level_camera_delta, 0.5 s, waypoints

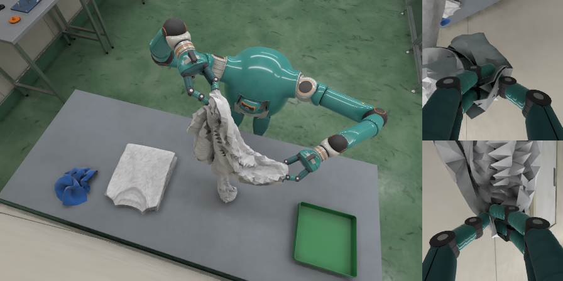R -1 546 432, 45 32 -83, 88 0 48, 0, tips 0 -11 147, 12 5 147, -12 8 148. L 281 856 307, -85 29 -43, 45 0 -89, 0, tips 0 6 146, 12 -5 147, -12 -5 147. Base. Camera 1218, 1 88 47, 100 -1 0

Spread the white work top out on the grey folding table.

R456566517509496506500t500532481i500477487m500475486 L535405505505503489500t500472482i500523487m500521488
